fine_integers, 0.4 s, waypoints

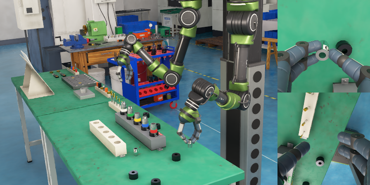R 424 -437 204, 0 0 -100, -93 -36 0, 42, tips 0 -30 145, 12 29 147, -12 29 147. L 474 341 98, 0 1 -100, 99 -14 0, 11, tips 0 15 145, 12 -12 146, -12 -14 146. Base. Camera 1300 1588 781, -41 -86 -29, -89 45 -6
42384,-43728,20381,25893,-17768,10,4220,0,-3019,14547,1152,2892,14661,-1151,2930,14698,47439,34121,9778,-23681,-20540,-121,1051,0,1483,14462,1151,-1203,14596,-1151,-1353,14621,0,0,0

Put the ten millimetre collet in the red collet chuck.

42359,-43788,20378,25936,-17760,12,4262,0,-3025,14543,1152,2952,14658,-1152,2940,14692,51463,22046,14778,-26248,-17266,-47,0,0,786,14263,1151,-761,14416,-1152,-657,14421,-6,40,5
